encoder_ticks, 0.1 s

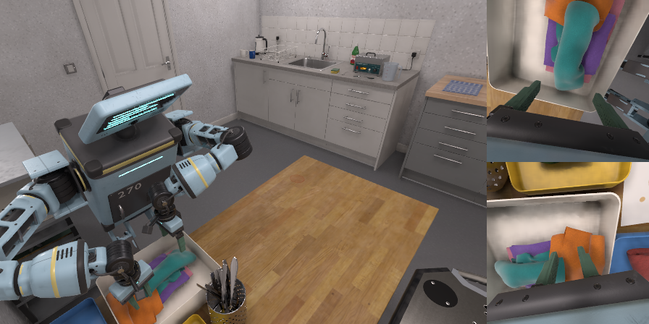R joints 117 51 -106 121 84 -75 62, 422 -211 859, 0 4 -100, 15 -99 -4, 37. L joints 128 6 -105 116 94 -72 19, 335 -30 905, 1 0 -100, -100 -3 -1, 100. Torso joints 411. Base. Camera 996 -297 1651, -60 59 -54, 72 70 -4
3383,2627,846,3423,2999,1200,2754,37,3501,2121,850,3364,3121,1223,2264,100,411,0,0,2048

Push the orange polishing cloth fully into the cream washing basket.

3349,2594,833,3380,2976,1209,2820,37,3489,2130,842,3367,3116,1228,2258,100,420,0,0,2048
